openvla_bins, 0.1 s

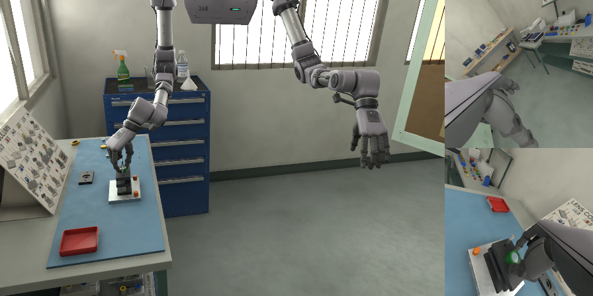R -365 69 1262, -6 93 37, -65 24 -72, 12, tips 15 27 124, 22 63 125, 5 45 63, -12 43 55, -28 40 50. L 408 23 1038, -3 91 41, 0 -41 91, 96, tips 15 12 123, 26 -105 124, 5 -106 125, -16 -106 122, -40 -102 103. Base. Camera 703, 3 -91 -41

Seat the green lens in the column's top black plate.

128 128 128 128 128 128 28 128 124 129 128 131 129 128 128 128 128 128 128 128 128 128 128 128 128 128 128 128 255 128 128 128 128 128 128 128 128 128 128 128 128 128 128 128 128 128 128
